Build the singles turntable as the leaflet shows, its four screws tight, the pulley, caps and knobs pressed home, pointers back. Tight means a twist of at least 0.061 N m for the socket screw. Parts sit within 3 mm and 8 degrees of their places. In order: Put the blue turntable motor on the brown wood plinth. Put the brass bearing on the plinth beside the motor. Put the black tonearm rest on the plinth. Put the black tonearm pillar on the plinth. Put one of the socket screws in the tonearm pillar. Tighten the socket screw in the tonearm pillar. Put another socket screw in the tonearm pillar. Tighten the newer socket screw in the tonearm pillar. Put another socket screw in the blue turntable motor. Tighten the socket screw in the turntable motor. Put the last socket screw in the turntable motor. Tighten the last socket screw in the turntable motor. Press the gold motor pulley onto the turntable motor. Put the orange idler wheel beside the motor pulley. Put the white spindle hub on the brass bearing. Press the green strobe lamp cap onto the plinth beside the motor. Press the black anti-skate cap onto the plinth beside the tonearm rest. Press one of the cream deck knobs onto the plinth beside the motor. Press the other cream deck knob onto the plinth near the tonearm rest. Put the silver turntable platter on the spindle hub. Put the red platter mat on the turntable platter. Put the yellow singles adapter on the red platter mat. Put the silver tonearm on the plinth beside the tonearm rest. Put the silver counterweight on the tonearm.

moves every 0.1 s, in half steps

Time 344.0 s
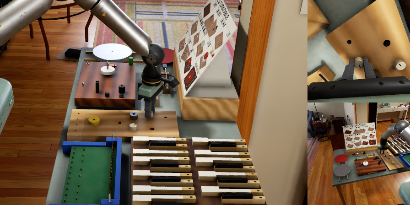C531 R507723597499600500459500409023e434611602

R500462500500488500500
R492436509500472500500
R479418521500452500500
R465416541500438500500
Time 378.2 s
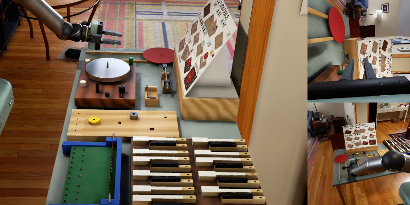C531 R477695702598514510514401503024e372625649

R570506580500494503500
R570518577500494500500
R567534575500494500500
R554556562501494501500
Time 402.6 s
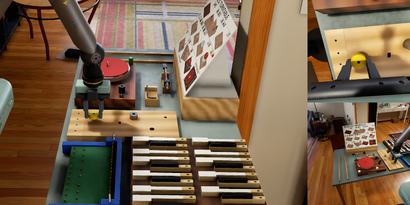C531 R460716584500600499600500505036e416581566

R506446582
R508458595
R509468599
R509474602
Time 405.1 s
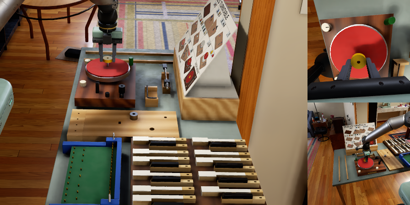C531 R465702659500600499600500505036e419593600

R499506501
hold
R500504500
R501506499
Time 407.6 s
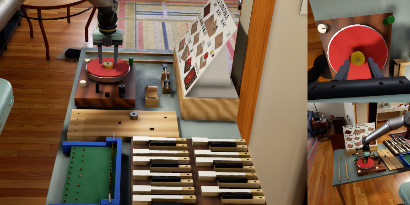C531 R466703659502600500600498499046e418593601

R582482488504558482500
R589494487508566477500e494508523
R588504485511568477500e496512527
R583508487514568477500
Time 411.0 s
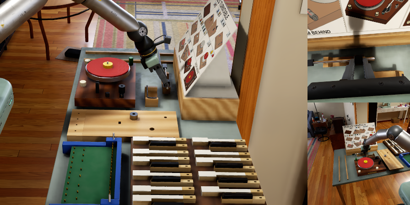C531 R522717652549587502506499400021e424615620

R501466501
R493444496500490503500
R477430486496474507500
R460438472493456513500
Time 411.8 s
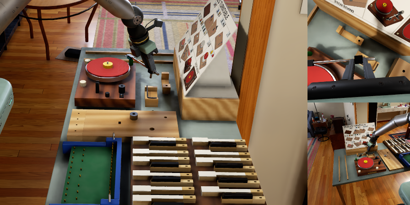C531 R505698640529593523566498425021e425593589

R438482458504426507500
R436484457509426503500
R435488458511426500500
R433494457514430497500
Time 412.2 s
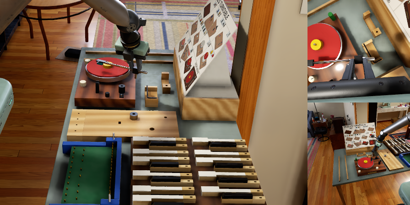C531 R491695631511591539596501471021e427589564

R429498452517434497500
R440506461516448496500
R466516478511468497500
R487520493506484500500
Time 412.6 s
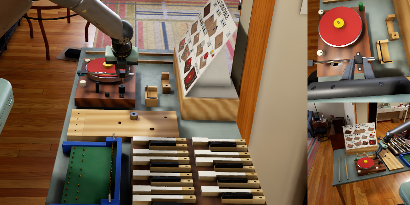C531 R481696624499587549600499503021e428592545

R496514499
R499508499
hold
hold
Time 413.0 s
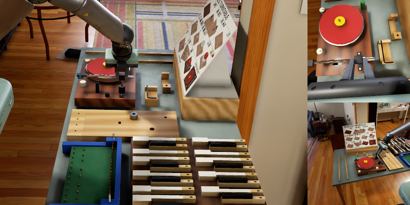C531 R481698624498587550600500505021e430593544

hold
R500504500
R501508499500498500500
hold
R500504500
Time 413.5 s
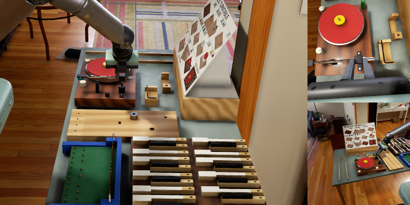C531 R481699624498587550600500506021e430594544

R500504500
R500506500
R500506500
R500506503
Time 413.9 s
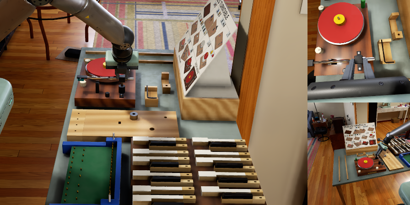C531 R481700624498587549600500505021e431595544

hold
hold
R500512500
R500522500
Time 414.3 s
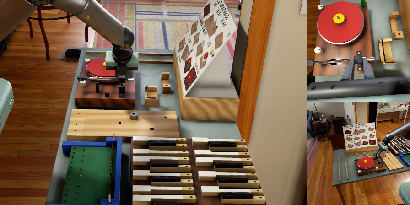C531 R481701624498587549600500506021e432595544

R500524500
R499516499501500499500
R499510499
hold
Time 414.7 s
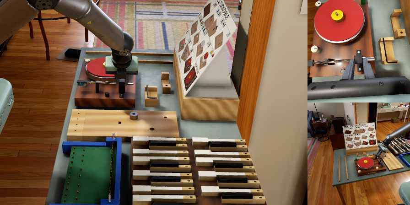C531 R481705624498586550600499505021e433597543

hold
R500504500500498500521
hold
hold
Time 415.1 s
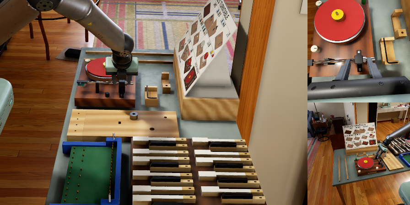C531 R481705624497586550600499506042e434598543

hold
R501486499500504500500
R503464497500508500500
R511464477503518497500
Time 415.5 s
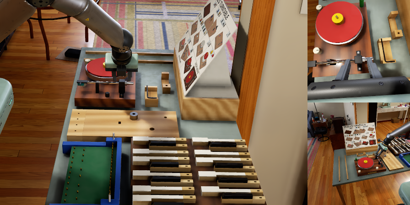C531 R481700623500586551600499502042e431595543

R525488438507536493500
R536516409513552493500
R540530405518560493500
R541540411523558491500
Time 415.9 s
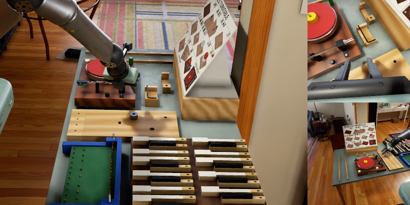C531 R489704604526580555593496463042e426594530

R533546418524552493500
R524546436521538496500
R513538467513522496500
R506524489506510497500
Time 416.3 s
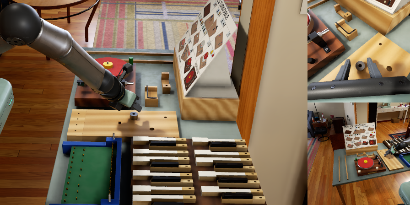C531 R494713593542571556581499441042e426608511

R500516497
R499508499
R499504501
hold
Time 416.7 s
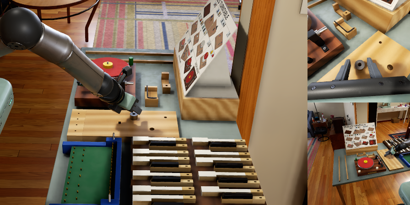C531 R494715593543571556580499440042e427610510

hold
hold
R504510501
R506520503
R503524503
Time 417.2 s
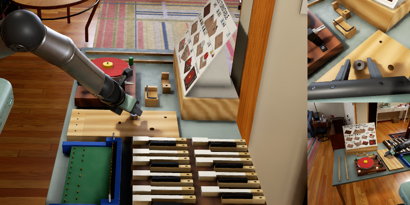C531 R494716593543571556580499440042e429612510

R501522501
R500518500
R500512500
R500506500
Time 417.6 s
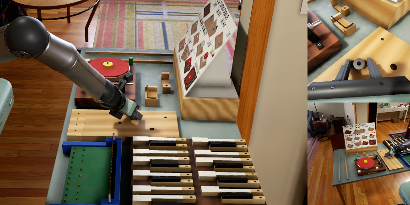C531 R494721594543571556580499440042e430616509

R501504499
hold
R500500500
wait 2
R500500500500500500460
R500500500500500500460
R500500500500500500460
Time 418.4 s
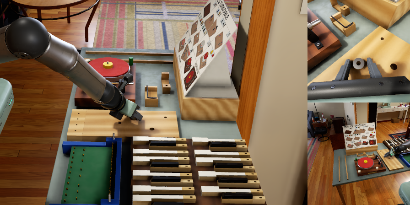C531 R495721593543571556580499440042e431616509

hold
hold
R500500500500500500473
hold
hold
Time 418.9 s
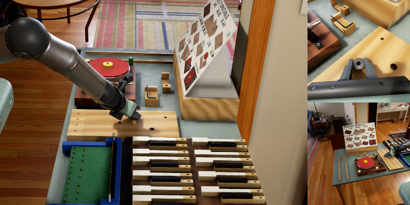C531 R495721593543571556580499440027e431616509

R500490503500500506500
R499470507500502517500
R499462521497504537500
R502466541496506558500
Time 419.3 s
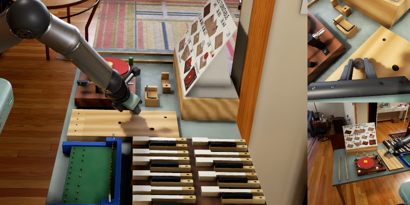C531 R494716597529579555578515439027e430607518

R505470555495508571500
R503472557491510575500
R502476555488512575500
R503480554485512575500
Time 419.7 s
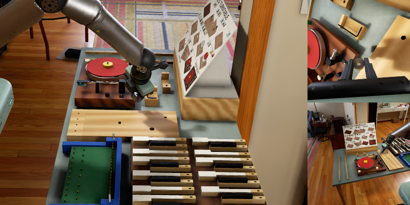C531 R495710609485586548554548431026e438601549

R503484551482510575500
R502486552481510574500
R503488554479508569500
R505492555479506564500
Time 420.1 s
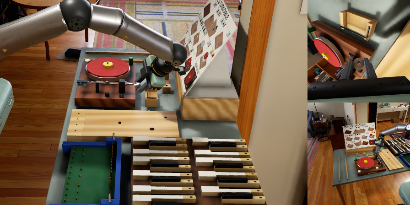C531 R496707619449576539523556421026e450621567

R505500549481504554500
R500510531485504538500
R496516516492502523500
R494512506497500511500
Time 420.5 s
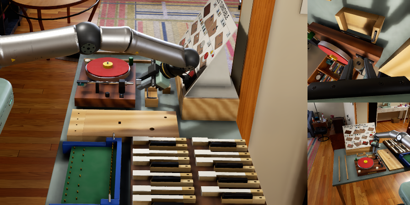C531 R496708626428561532504550414026e456644578

R494506500
hold
hold
hold
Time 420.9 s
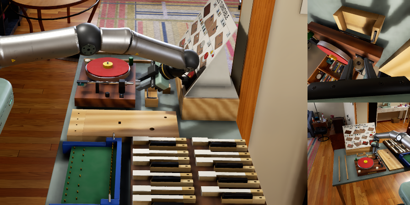C531 R495709626427561532504550414026e456645578

R496500501
R492500500
R494500500
R496500499
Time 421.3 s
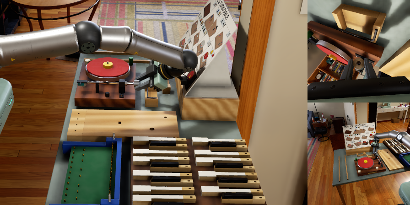C531 R494709626428561532504551414026e456643578

R496500501
R494500500
R494500500
R496498499
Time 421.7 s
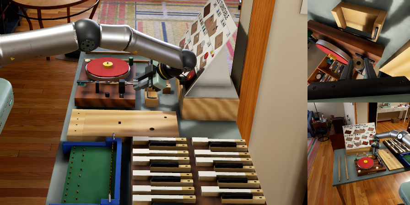C531 R493709626428561532504551414026e456641577

hold
hold
hold
R486500500
R475502500
